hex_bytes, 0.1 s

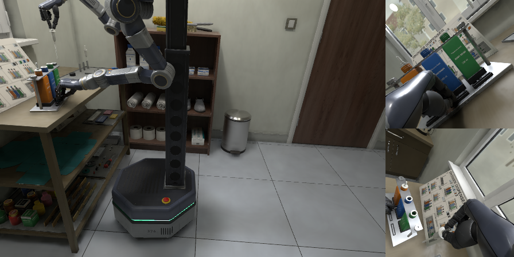R -709 104 1290, -5 100 -6, -67 -8 -74, 0, tips 15 36 124, 16 52 126, 7 44 67, -10 42 60, -21 40 55. L -618 409 1103, -58 82 0, 82 58 1, 0, tips 12 -48 121, 21 -48 125, 4 -53 127, -12 -47 121, -28 -49 110. Base. Camera 1199, 2 45 89, 100 -5 0

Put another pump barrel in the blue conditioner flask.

8D58D47E680F80A75AFFF800800800800800800800800800800800800800800800800800800800800800FFF800800800800800800800800800800800800800800800800800800
